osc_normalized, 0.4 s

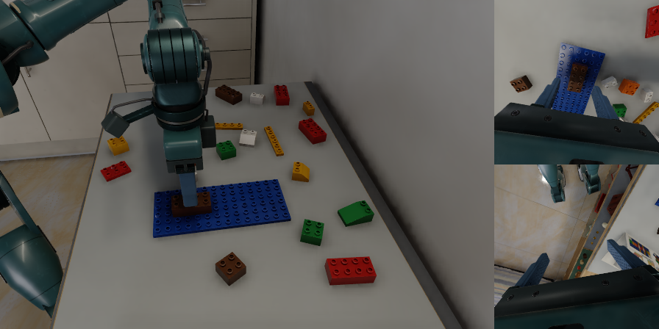R 351 -34 285, 0 0 -100, 0 100 0, 110. L 343 390 76, 0 0 -100, -84 55 0, 60. Base. Camera 691 183 463, -54 52 -66, 68 73 2

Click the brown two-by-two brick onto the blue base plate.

[0.000, 0.000, 0.000, 0.000, 0.000, 0.000, -1.00, 0.088, -0.016, -0.005, 0.000, -0.001, 0.104, -0.19, 0.000, 0.000, 0.000]
